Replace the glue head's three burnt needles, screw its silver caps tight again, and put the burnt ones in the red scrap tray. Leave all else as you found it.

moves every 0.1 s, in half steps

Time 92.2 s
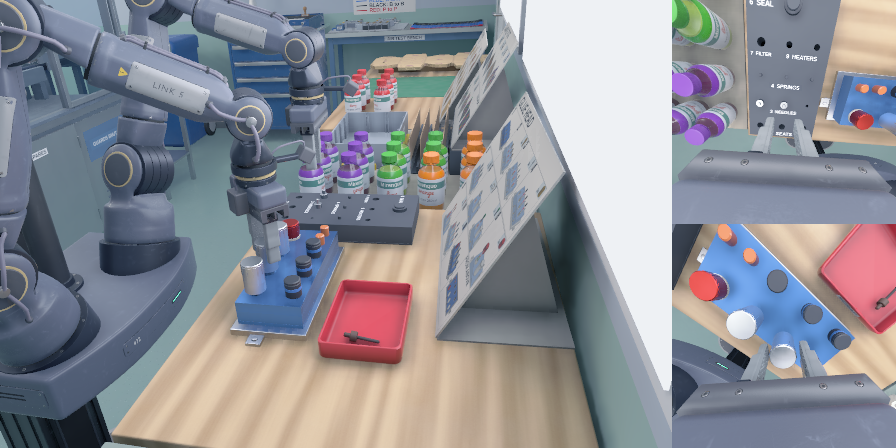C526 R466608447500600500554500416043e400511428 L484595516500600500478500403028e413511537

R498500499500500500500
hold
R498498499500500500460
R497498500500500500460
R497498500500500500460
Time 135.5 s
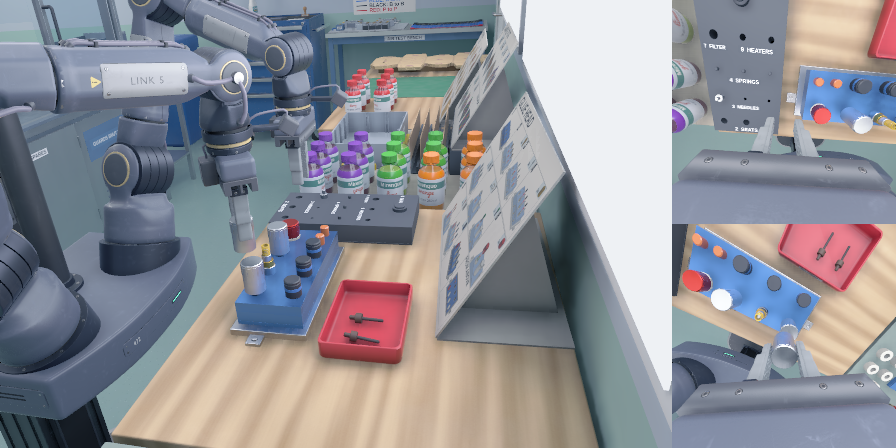C526 R461591435500600500537500407033e406521381 L479595498500600499478499403028e415511535

R523496561500474500500 L527498614
R517498546500482500500 L528500606
R512498530501488498500 L525498597
R505498517501492498500 L519500579
R501498506 L510498552
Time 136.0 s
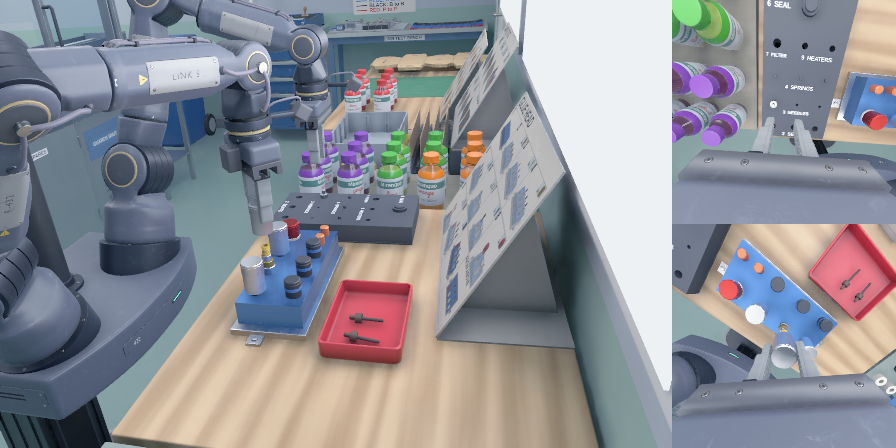C526 R466590447500600500551500414033e416524387 L486595525500600499478499403028e413511538

L505498529
hold
L499500502
L498498499
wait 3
R497498498 L497498498
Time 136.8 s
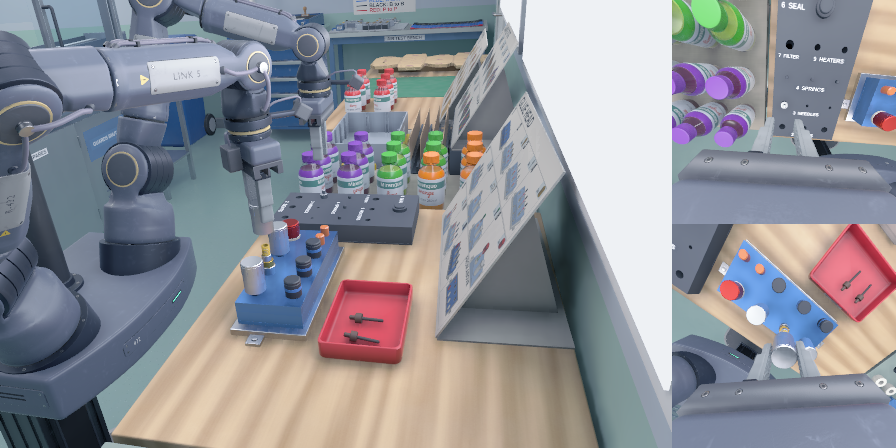C526 R466590447500600500552500414033e416524387 L487595529500600500478500403028e413512539

hold
L497498498
hold
hold
R498514499500496500500
R497530498500492500500
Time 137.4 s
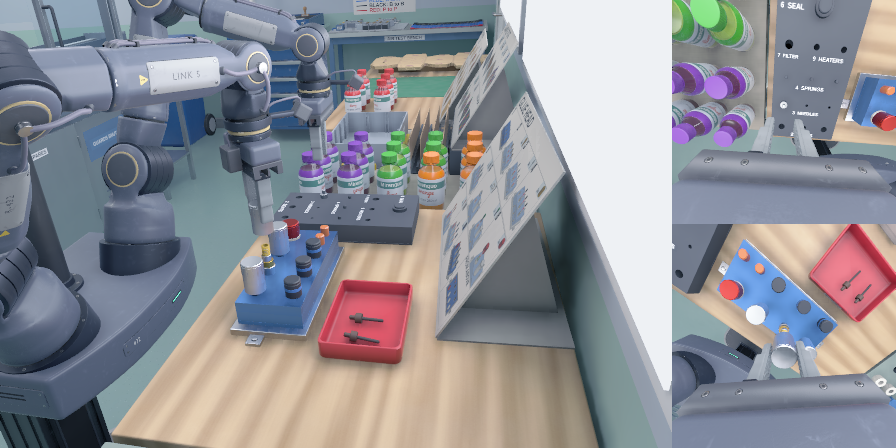C526 R466591447500600500552500415033e416524387 L487595528500600500478500403028e413512539

R496542499500488500500
R497542500500488500500
R497540500500488500500
R498538499500490500500
R498530499500492500500
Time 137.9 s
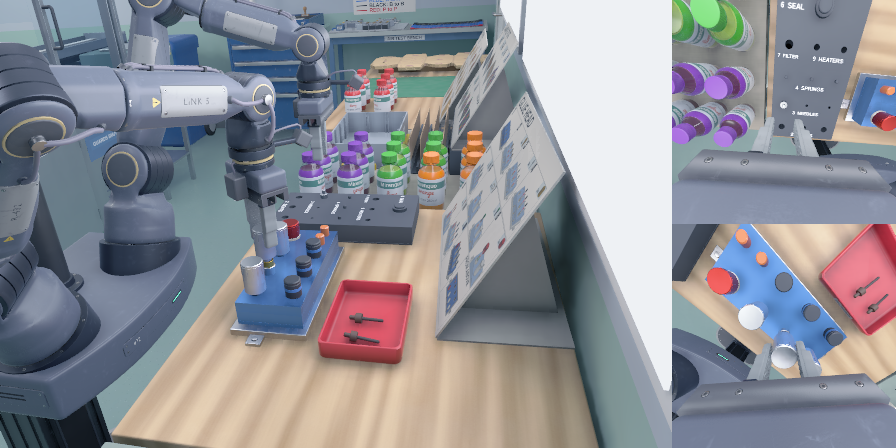C526 R466602447500600500561500421033e420527386 L487595528500600500478500403028e413512539

R498524499501492498500
R497518500
R497512500500496500500
hold
hold
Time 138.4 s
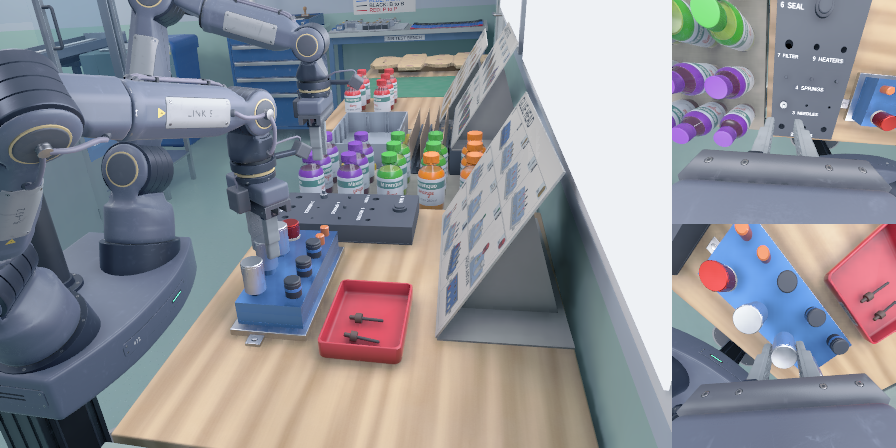C526 R466607447500600500564500423033e421528385 L487595528500600500478500403028e413511539

R497500500500538500500
R497500500500578500500
R497502500500604500500
R497502500500612500500
R497502500500616500500
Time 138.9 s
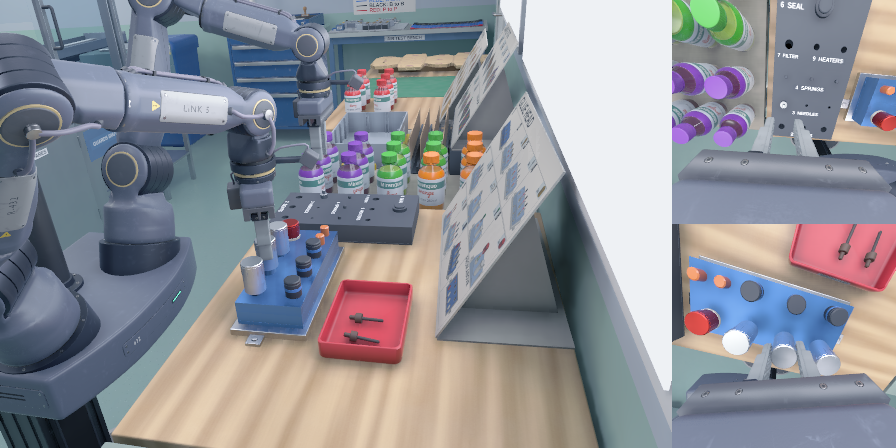C526 R466607447500600500504500400033e418525389 L487595528500600500478500403028e413512539

R497502500500616500500
R497502500500614500500
R497502500500616500500
R497502500500618500500
R497502500500616500500
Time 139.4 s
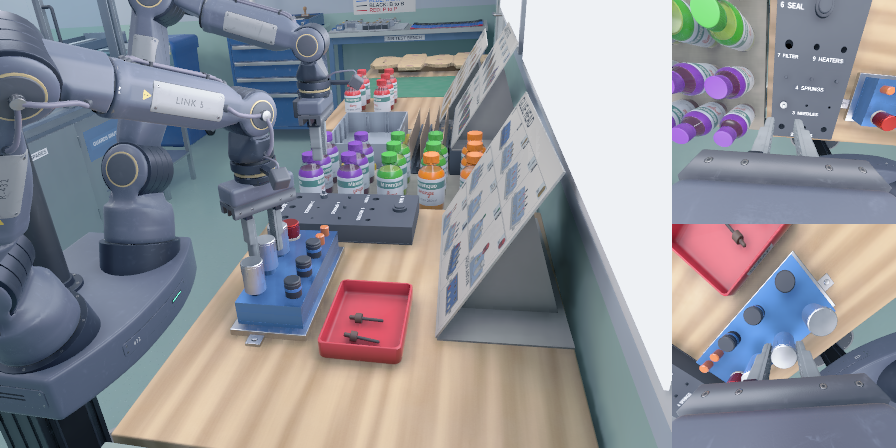C526 R466607447500600500415500447033e414520395 L487595528500600500478500403028e413512539

R497502500500616500500
R497502500500614500500
R497502500500618500500
R497502500500616500500
R497502500500616500500
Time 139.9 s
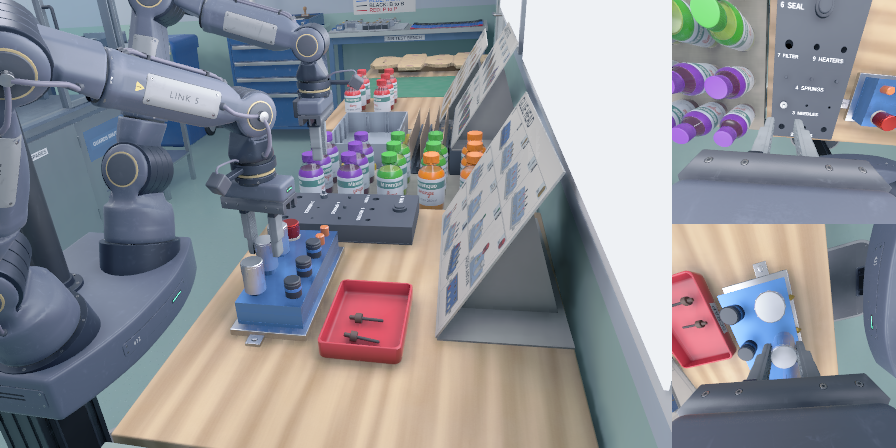C526 R466607447500600500412500547033e410516402 L487595528500600500478500403028e413512539

R497502500500614500500
R497502500500618500500
R498502499500616500500
R498502499500614500500
R498502499500616500500
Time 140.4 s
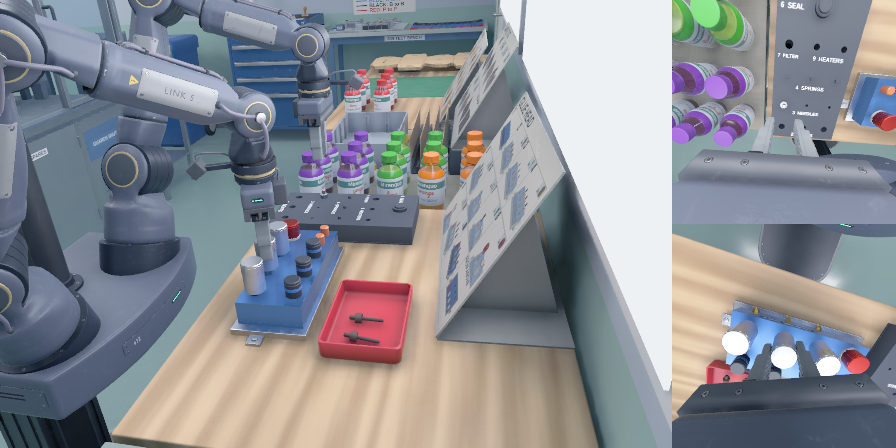C526 R466607447500600500496500600033e407514408 L487595529500600500478500403028e413512539

R498502499500616500500
R497502500500618500500
R497502500500616500500
R498502499500614500500
R498502499500614500500
